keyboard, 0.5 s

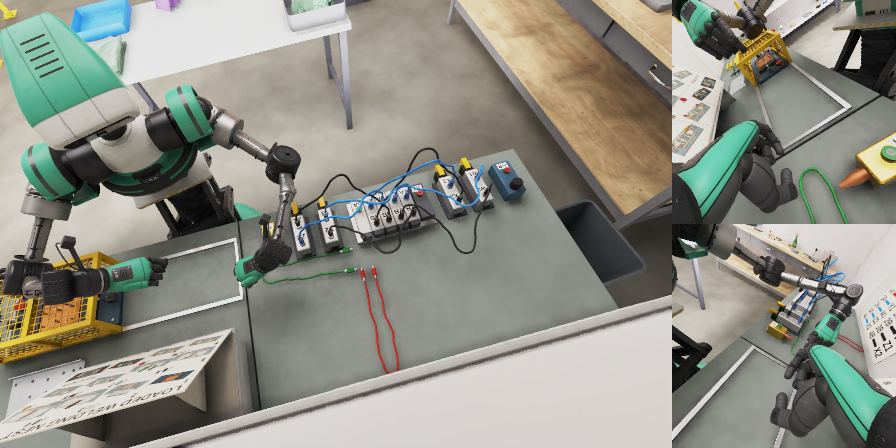R -575 795 286, -9 97 25, 94 0 34, 11, tips 17 28 106, 17 66 108, 6 43 74, -10 40 66, -21 39 59. L -326 903 311, -3 99 12, 98 0 22, 11, tips 17 -28 106, 17 -66 108, 6 -43 74, -10 -40 66, -21 -39 60. Base. Camera 992, -8 89 45, 100 9 0

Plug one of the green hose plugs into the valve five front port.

R> x1 L> a5 f60 w3 k2
